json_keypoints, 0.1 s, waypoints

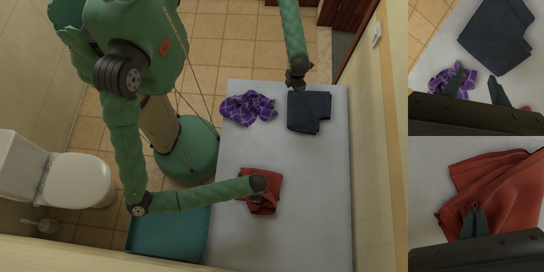R 614 -343 43, 0 0 -100, -20 98 0, 4. L 649 180 184, 0 1 -100, 66 -75 0, 50. Base. Camera 645 -664 1547, -23 33 -92, 94 33 -11
{"right": {"points": [614.1, -342.7, 163.1, 616.1, -354.7, 43.2, 611.4, -331.3, 43.1]}, "left": {"points": [649.1, 179.6, 303.8, 672.5, 154.0, 183.7, 625.8, 206.8, 184.0]}, "base": [0.0, 0.0, 0.000]}

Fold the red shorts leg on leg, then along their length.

{"right": {"points": [614.2, -343.8, 163.8, 616.6, -354.2, 43.7, 611.8, -330.7, 43.9]}, "left": {"points": [648.8, 179.7, 304.0, 672.5, 154.0, 183.9, 625.5, 206.5, 184.1]}, "base": [0.1, 0.6, 0.000]}
